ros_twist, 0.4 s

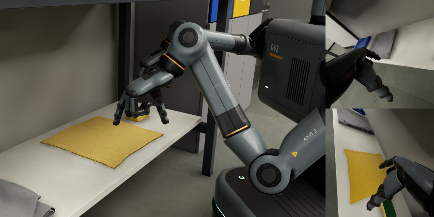R 359 -456 198, 0 0 -100, 100 0 0, 71, tips 17 -13 122, 29 105 124, 6 44 76, -13 40 67. L 505 -14 243, 0 0 -100, -100 0 0, 71, tips 17 13 122, 29 -105 124, 6 -44 75, -13 -40 67. Camera 706 784 568, -29 -90 -33, -96 29 5

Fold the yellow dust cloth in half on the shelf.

right_twist: {linear: {x: 0.000, y: 0.000, z: -0.097}, angular: {x: 0.00, y: 0.00, z: 0.00}}
right_gripper: {position: 0.071}
right_thumb: {thumb_x: 0.000, thumb_y: 0.000, thumb_z: 0.000}
right_index: {index_x: 0.000, index_y: 0.000, index_z: 0.000}
right_middle: {middle_x: 0.000, middle_y: 0.000, middle_z: 0.000}
right_ring: {ring_x: 0.000, ring_y: 0.000, ring_z: 0.000}
left_twist: {linear: {x: 0.000, y: 0.000, z: -0.097}, angular: {x: 0.00, y: 0.00, z: 0.00}}
left_gripper: {position: 0.071}
left_thumb: {thumb_x: 0.000, thumb_y: 0.000, thumb_z: 0.000}
left_index: {index_x: 0.000, index_y: 0.000, index_z: 0.000}
left_middle: {middle_x: 0.000, middle_y: 0.000, middle_z: 0.000}
left_ring: {ring_x: 0.000, ring_y: 0.000, ring_z: 0.000}
